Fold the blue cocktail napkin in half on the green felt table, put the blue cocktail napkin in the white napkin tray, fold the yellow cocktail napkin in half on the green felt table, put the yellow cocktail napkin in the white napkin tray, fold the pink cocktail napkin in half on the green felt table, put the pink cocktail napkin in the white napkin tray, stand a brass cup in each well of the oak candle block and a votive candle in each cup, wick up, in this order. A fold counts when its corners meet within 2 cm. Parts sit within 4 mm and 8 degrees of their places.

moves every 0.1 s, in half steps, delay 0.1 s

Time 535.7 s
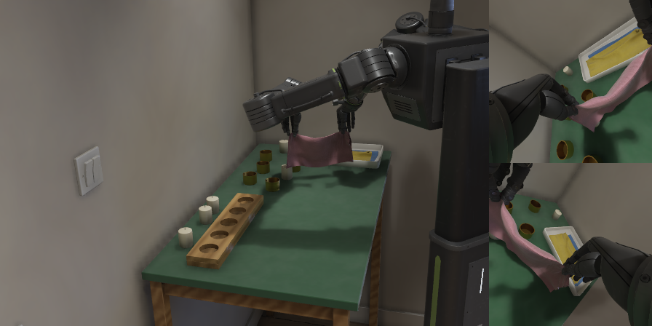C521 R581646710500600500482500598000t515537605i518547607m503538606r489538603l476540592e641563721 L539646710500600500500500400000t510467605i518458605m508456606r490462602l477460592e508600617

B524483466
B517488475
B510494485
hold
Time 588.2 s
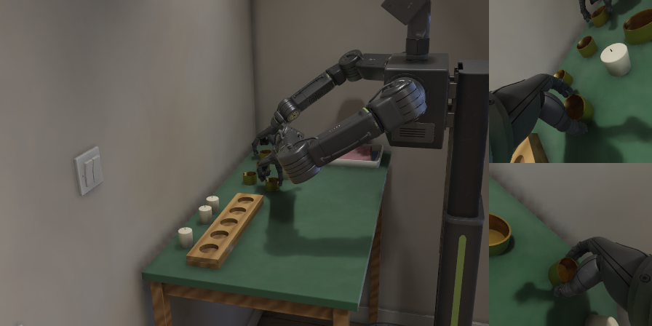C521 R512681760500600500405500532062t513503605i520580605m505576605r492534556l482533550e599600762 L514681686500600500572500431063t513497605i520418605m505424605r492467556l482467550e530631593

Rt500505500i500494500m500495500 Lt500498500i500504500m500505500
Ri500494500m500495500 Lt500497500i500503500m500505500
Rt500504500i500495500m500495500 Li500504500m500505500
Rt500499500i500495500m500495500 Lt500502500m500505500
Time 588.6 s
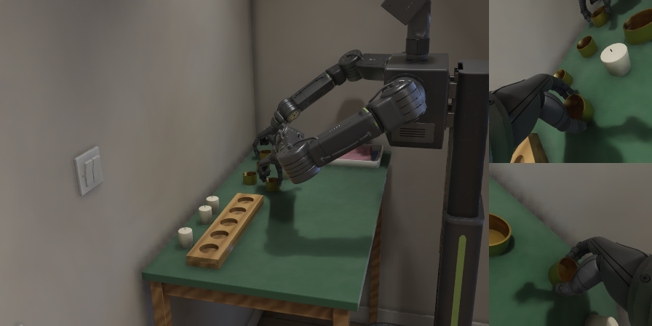C521 R512681760500600500405500532051t513508605i520573605m505569605r492534556l482533550e599600762 L514681686500600501572500431054t513493605i520423606m505431605r492467556l482467550e530631593

Ri500495500m500495500 Li500503500m500505500
Ri500495500m500501500 Li500504500m500502500
Ri500495500m500501500 Lt500502500m500499500
R503498497i500495500 Li500504500m500499500
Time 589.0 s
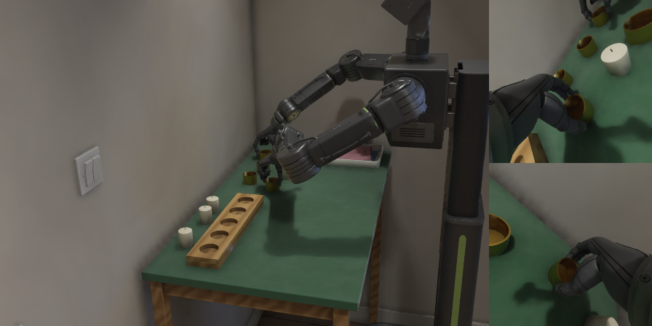C521 R511681760500600500405500532047t513507605i520567605m505566606r492534556l482533550e599600762 L514681686500600500572500431051t513495605i520428606m505435606r492467556l482467550e530631593

Rt500501500i500499500m500499500 Lt500502500i500504500
Rt500507500i500498500m500496499r500500499l500500499 Li500504500
Rt501513499i499495499m500493498r500500497l501500498 Lt500502500i500505500
Rt501516498i499493499m500493498 Li500505500
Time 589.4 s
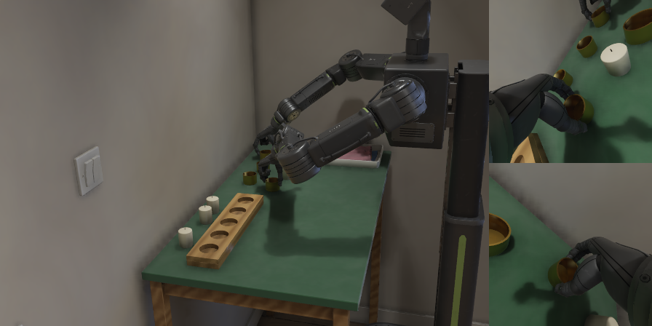C521 R512681760500600500405500532046t512507605i520565605m505566605r492534556l482533550e599600762 L514681686500600501572500431051t513496605i519433606m505434606r492467556l482467550e530631593

Ri499493499l501500498 Lt500502500i500505500
Rt501516498i499491499m500492499r500500498l501500498 Lt500496500i500502499m500503499r500500499
Rr500500498 Lt500490500i500504499m500506499r500500498l500500498
Rr500500498l500500498 Lt501484500i500506499m500508498r500500497
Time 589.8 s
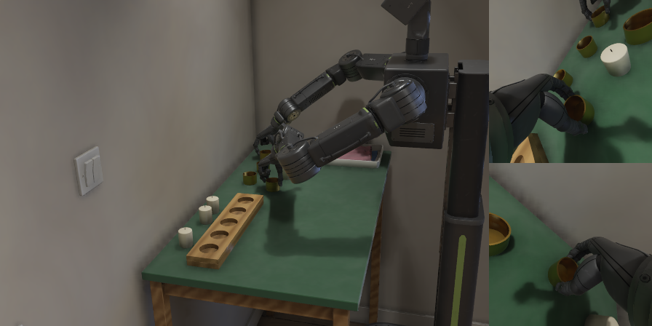C521 R512681760500600500405500532043t513509604i520565605m505565605r492534553l483533548e599600762 L514681686500600500572500431049t513497605i520436606m505435605r492466556l482467550e530631593

Rm500492498r500500498l500500498
Lt501486499i499508499m500508498r500500498l501500498
Rr500500498l500500498 Lr500500498
Lr500500498l501500498
Lt500486499r500500498l500500498
Rr500501498l500501499
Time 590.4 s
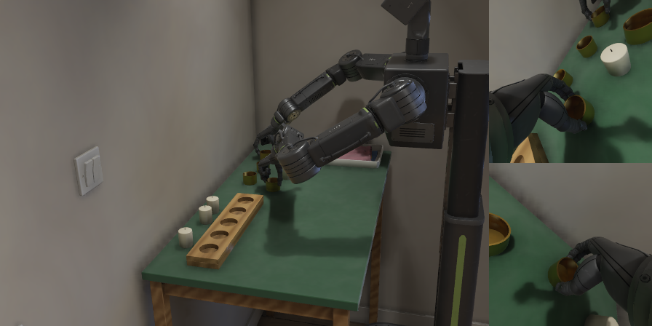C521 R512681760500600500405500532043t513509604i520564605m505565605r492533549l482533544e599600762 L514681686500600500572500431043t513494605i520438605m505438605r492467551l483467546e530631593

Lr500500498l500500498
hold
hold
Lr500499499l500499499
Rt500516498r499501499l500501500
hold
Lr499499499l500499499
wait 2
R503478497 L503478497
R502458496 L502458496r500499499e487476498
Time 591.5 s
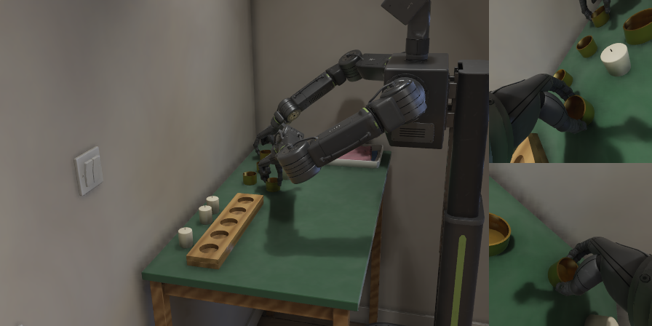C521 R512681760500600500405500532043t512509604i520564605m505565605r491535547l482535543e599600762 L514681686500600501572500431043t513494605i520438605m505438605r491465548l482465543e530631593

R501428486501498499500e508458506 L496428487
R500410470501496499500e507450505 L491410473500496500500e486470491
R498410442501490499500 L480412448500492500500e483456458
R495426418501486499500 L469426422500488500500e483444437
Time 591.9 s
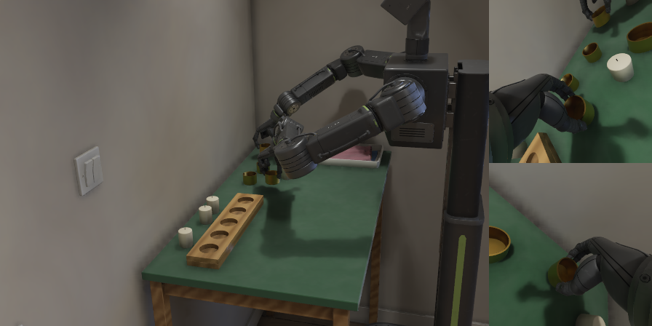C521 R511672759500600500405500532043t512509604i520564605m505565605r491535547l482535543e601594763 L514672685500600501573500431043t513494605i520438605m505438605r491465547l482465543e528626592

R492452396499484499500 L460454403500486500500e486436420
R486474385499482499500 L455476395499484499500
R484490379500482500500 L454490390499482499500
R484496379500482500500 L454496390499482499500
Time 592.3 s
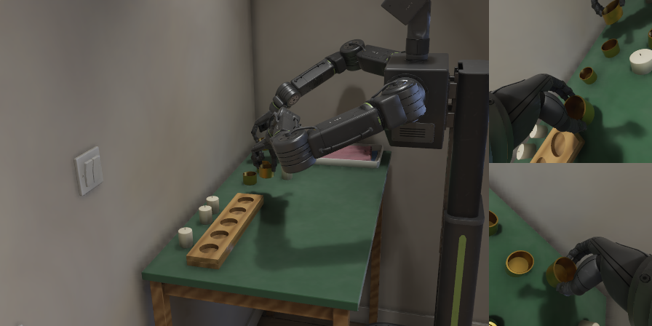C521 R510663744501600500403501524042t511509604i520565605m505563605r491535547l482535543e598590762 L508663671500600501577501437043t513494605i520438605m505438605r491465547l482465543e526618580

R485498378500482500500t503516498m500495499r500501500e445502467 L456498391500482500500
R484498379500482500500e444498462 L455498392499484501500
R484498379500482500500e439500458 L455496392499484501500e529478422
R482498380500482500500e437504452 L456498393500484500500
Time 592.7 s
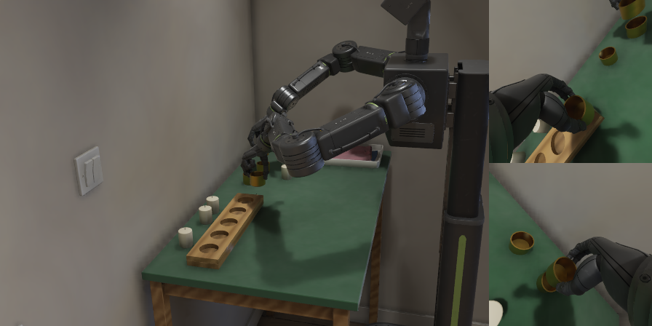C521 R507663725501600501401501514042t512509604i520565605m505563605r491536547l482535543e590590757 L500663654500600501583500445043t513494605i520438605m505438605r491465547l482465543e530615565

R481498379497482500500e440504449 L455496395500484500500e535482432
R481498379497482500500e437506444 L456498396499484499500
R480498380499482501500e439510439 L458498398497484500500
R478498382499482501500e440508435 L458496398499484501500
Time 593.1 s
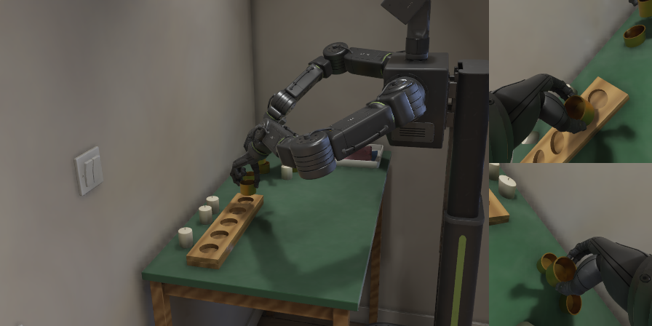C521 R503663705501600500400501503042t513509604i520565605m505563605r491536547l482535543e580590749 L492663636500600500588500452043t513494605i520438605m505438605r491465547l482465543e536612553

R478498382499482501500e443510433 L459498399499486501500
R479498383499482501500e445510428 L459498399500486500500
R479498383500482500500e448510423 L460498401500486500500
R478498384500484500500e451512420 L460498401500486500500
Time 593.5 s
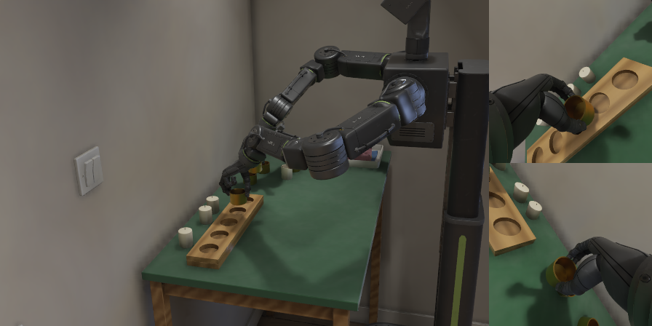C521 R499663685501600500400501493042t513509604i520565606m505563605r491536547l482535543e571591739 L484663619500600500592500460043t513494605i520438605m505438605r491465547l482465543e542608544

R477498383499484501500e454514415 L462498402499486501500
R475496384499484501500e456514410 L460496403499486501500
R475498384499484501500t500515498i499490498l500500499e460512406 L462496405499486501500
R475496384499484501500 L462494405500486500500
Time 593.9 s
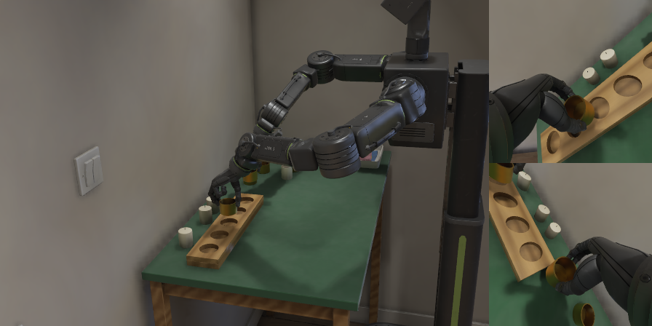C521 R494663666501600500401501484042t513509604i520565606m505563605r491536547l482535543e563593725 L477663603500600500595500467043t513494605i520438605m505438605r491465547l482465543e547605538

R472496384499484501500e473532403 L462494405500486500500
R474496386500484503500e480552404 L462496405499488501500
R475498393500486503500e488564408 L465498412499488501500
R477500404499486501500e494566408 L468498421499490501500
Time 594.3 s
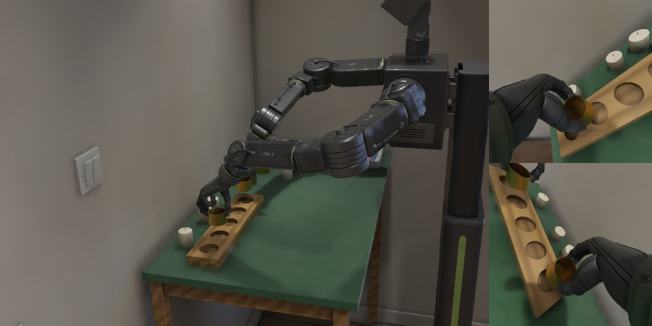C521 R489663646501600500403501475042t512509604i520565605m505563605r491536547l481535542e558597709 L470663587500600500597500475043t513494605i520438605m505438605r491465547l482465543e550604534

R481498423499490501500e501556418 L474496437499492501500
R487498441499492501500e503542432 L482496451499494501500
R494500467e502526455 L491496470
Rt502516498e502518476
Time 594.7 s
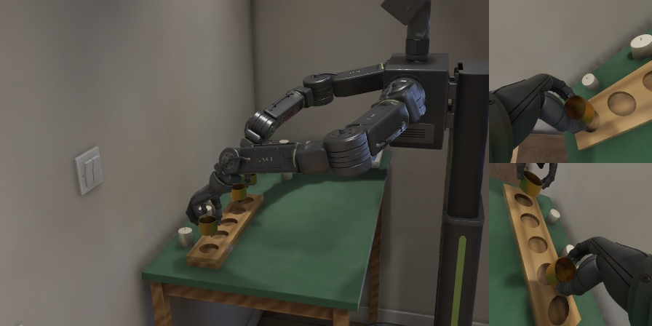C521 R485663632501600500405501468042t512509604i520565605m505563605r491536547l481535542e557606696 L465663575500600500598500480043t513494605i520438605m505438605r491465547l482465543e552603533

L500494497500498500500
L503496503
hold
R503496500
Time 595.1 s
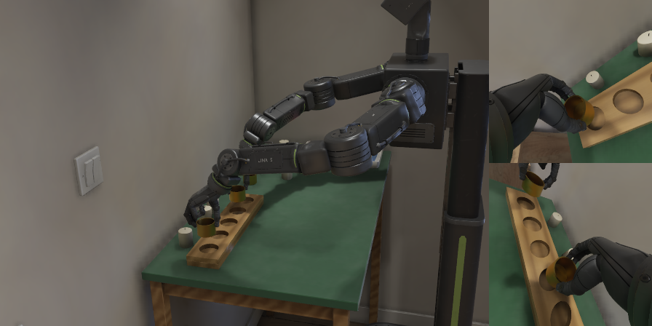C521 R485664630501600500406501467042t512509604i520565605m505563605r491536547l481535542e557608693 L464663574500600500598500481043t513494605i520438605m505438605r491465547l482465543e552603533

hold
hold
hold
hold
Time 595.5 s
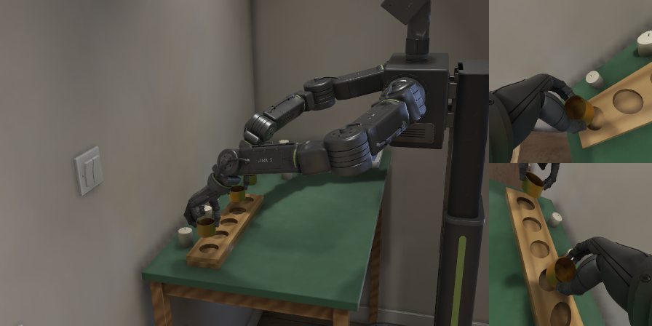C521 R485663630501600500405501467042t512509604i520565605m505563605r491536547l481535542e557608693 L464663574500600500598500481043t513494605i520438605m505438605r491465547l482465543e552603533

R505496506 L506496503
R504496507 L505496506
hold
hold
R504498502 L504496502
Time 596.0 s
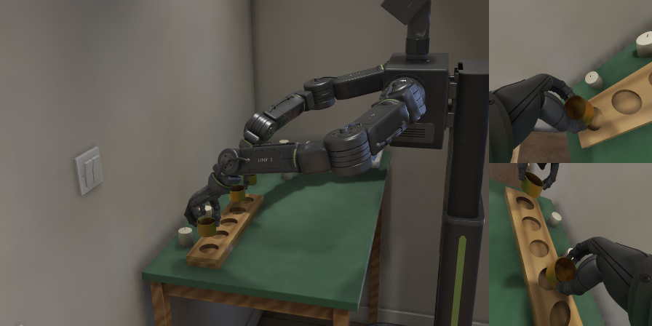C521 R485663630501600500405501467042t512509604i520565605m505563605r491536547l481535542e557608694 L465663574500600500598500481043t513494605i520438605m505438605r491465547l482465543e552603533

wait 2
R504502502 L503502500
R504508502t503516498 L503508500501500501500
R503516503497500500500e506524495 L504518499
R504522504e507532496 L506524500503500500500
